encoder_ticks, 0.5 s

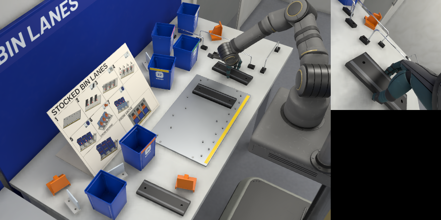R joints -117 -68 -133 103 -106 70 139, 418 -256 12, 0 0 -100, -11 -99 0, 54, tips 13 6 105, 18 72 105, 4 73 105. Torso joints 594. Base. Camera 6 989 1159, 35 -57 -74, -86 -52 -1
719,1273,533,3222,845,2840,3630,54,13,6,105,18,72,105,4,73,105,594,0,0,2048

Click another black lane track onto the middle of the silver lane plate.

744,1322,568,3252,880,2853,3606,37,14,32,101,17,53,103,4,63,104,594,0,0,2048
